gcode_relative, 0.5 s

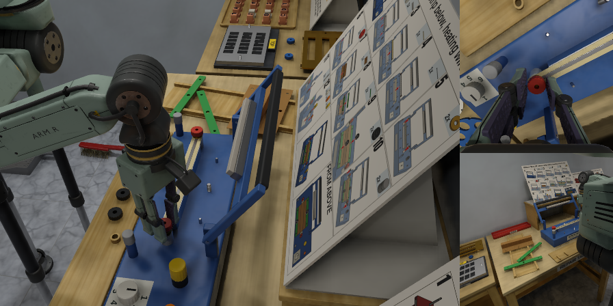R 597 -351 110, 0 0 -100, 52 86 0, 27. Base. Camera 793 -822 660, -13 76 -64, 99 14 -4

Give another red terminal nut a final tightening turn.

G91 G1 X0.6 Y-0.4 Z0.0 A0.0 B0.0 C0.0 S0.3
